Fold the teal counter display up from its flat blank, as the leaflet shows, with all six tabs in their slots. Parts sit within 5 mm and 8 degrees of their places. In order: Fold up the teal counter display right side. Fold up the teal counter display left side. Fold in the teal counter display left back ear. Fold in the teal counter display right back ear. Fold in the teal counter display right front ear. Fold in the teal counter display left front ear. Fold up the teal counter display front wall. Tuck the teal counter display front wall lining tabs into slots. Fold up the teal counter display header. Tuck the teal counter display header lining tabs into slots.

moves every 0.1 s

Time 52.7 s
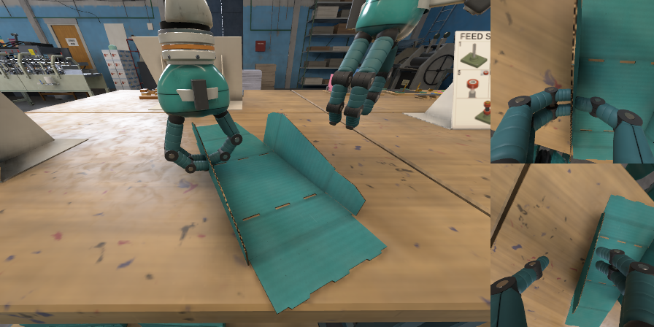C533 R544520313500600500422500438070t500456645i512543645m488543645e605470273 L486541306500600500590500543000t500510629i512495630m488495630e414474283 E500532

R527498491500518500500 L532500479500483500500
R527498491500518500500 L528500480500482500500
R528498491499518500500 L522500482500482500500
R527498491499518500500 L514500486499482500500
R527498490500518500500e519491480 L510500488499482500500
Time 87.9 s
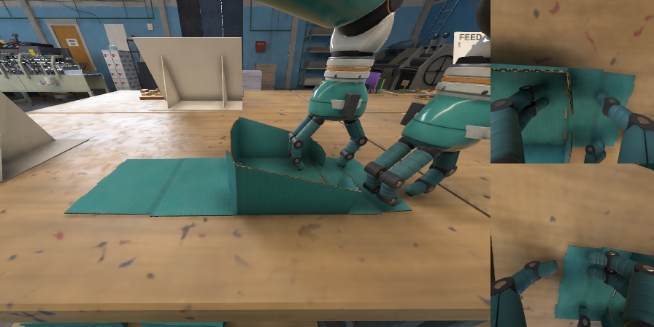C533 R559550297492600497404491475038t500472629i512527631m488527631e623482255 L538546321500600500600500501070t500544644i512457645m488457645e477479279 E500532

R496506502
R493503501 Lm500500501
R492503501t500500502 Li500501501
R492503501501500502500
R495501500507500506500t500500503i500501501
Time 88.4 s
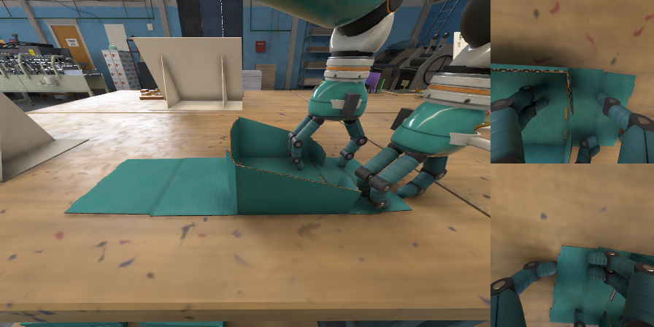C532 R556551298492600499403492476039t500471628i512526630m488527630e622484256 L538546321500600500600500501070t500544644i512457645m488457645e477479279 E500532

R497499499515499511500t500502503
R499498499519500513500 Lt500499500
R498498500519504513500
R497499502517515509500t500504502
R496500504513526506500
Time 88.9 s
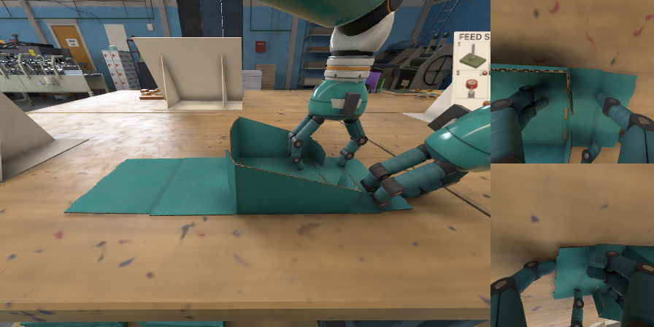C532 R556549298478592532403484481040t500470630i512527631m488527630e632482242 L538546321499600500600501501070t500544644i512456645m488457645e477479279 E500532

R496499505507534504500t500504501 Lm500501502
R496499506502536504500t500504500 Li500502502
R497498505500528507500t500504499
R497496503499516510500t500504498
R497494501496502515500
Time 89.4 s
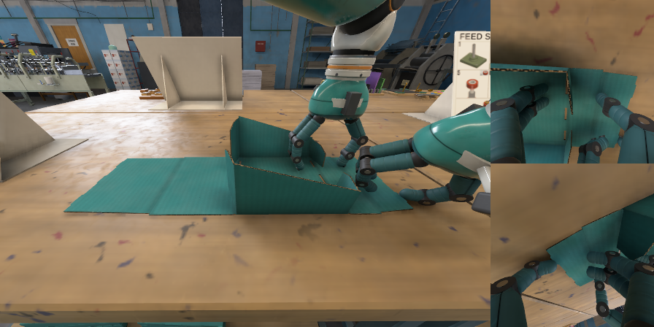C533 R556548301490589544408475530040t500470632i512527631m488527630e629490243 L538546320499600500600501501070t500544644i512457646m488457646e478479279 E500532

R497491499494491518500t500505497 Lt500500501
R498490499492483519500t500506497
R497490500490479519500e508485486
R497490501490480516500t500506497e502499495 Li500502500
R496492502491483512500 Lm500502500
